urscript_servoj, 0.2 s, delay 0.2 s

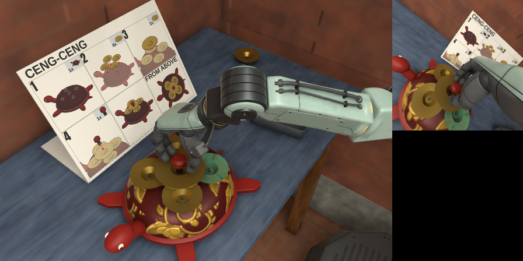R joints -41 22 88 -26 -83 44, 601 347 130, 0 1 -100, 99 -12 0, 43, tips 20 25 148, 31 87 150, 8 87 150, -14 49 79. Torso joints 747. Camera 298 768 741, 37 -60 -71, -85 -53 0
servoj([-0.7073, 0.3867, 1.5318, -0.4504, -1.4533, 0.7736])
rq_move(161)
set_thumb([0.020, 0.025, 0.148])
set_index([0.031, 0.087, 0.150])
set_middle([0.008, 0.087, 0.150])
set_ring([-0.014, 0.049, 0.079])
set_torso([0.747])

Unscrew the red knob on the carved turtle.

servoj([-0.7827, 0.5591, 1.2468, -0.6520, -1.7245, 1.3872])
set_thumb([0.019, 0.025, 0.148])
set_index([0.031, 0.086, 0.150])
set_middle([0.008, 0.088, 0.150])
